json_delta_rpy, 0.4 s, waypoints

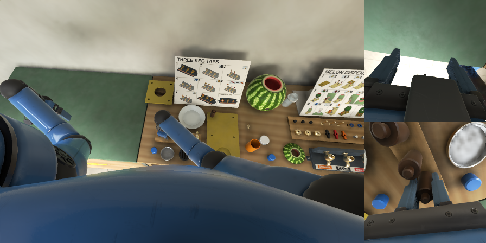R 394 123 60, 0 0 -100, -97 25 0, 27. L 375 637 238, 0 0 -100, 0 -100 0, 94. Base. Camera 89 6 954, 40 4 -91, 9 -100 0

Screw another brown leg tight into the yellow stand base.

{"right": {"position": {"x": 9.0, "y": 16.4, "z": 68.9}, "rotation": {"roll": 5.4, "pitch": -4.8, "yaw": 17.6}, "grip": 0.24}, "left": {"position": {"x": 0.0, "y": 0.1, "z": -0.1}}, "base": {"forward": 0.0, "left": 0.1, "turn_left": 0.0}}
